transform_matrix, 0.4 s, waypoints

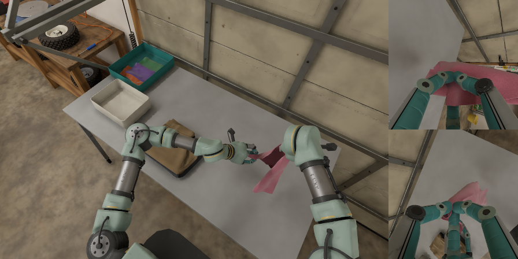R 646 -113 1277, 49 -6 -87, -87 0 -50, 0, tips 0 -9 145, 6 3 144, -5 4 144. L 638 6 1127, 66 -50 -57, 58 -14 80, 0, tips 0 7 148, 5 -2 148, -9 -6 149. Base. Camera 139 -50 1959, 45 33 -83, 59 -81 0
right matrix: -0.031 -0.869 0.494 0.646 -0.998 0.004 -0.056 -0.113 0.046 -0.495 -0.867 1.277; gripper: 0.000; thumb: 0.000 -0.009 0.145; index: 0.006 0.003 0.144; middle: -0.005 0.004 0.144
left matrix: 0.478 0.582 0.658 0.638 0.857 -0.142 -0.496 0.006 -0.195 0.801 -0.566 1.127; gripper: 0.000; thumb: 0.000 0.007 0.148; index: 0.005 -0.002 0.148; middle: -0.009 -0.006 0.149
base: 0.000 0.000 0.000

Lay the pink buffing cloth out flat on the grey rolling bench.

right matrix: -0.055 -0.838 0.543 0.678 -0.996 0.007 -0.090 -0.115 0.072 -0.545 -0.835 1.273; thumb: 0.000 -0.004 0.142; index: -0.001 -0.001 0.140; middle: 0.000 0.000 0.140
left matrix: 0.561 0.513 0.649 0.672 0.828 -0.359 -0.431 0.028 0.012 0.779 -0.626 1.150; gripper: 0.002; thumb: 0.000 -0.007 0.141; index: -0.009 0.006 0.139; middle: 0.009 0.005 0.138
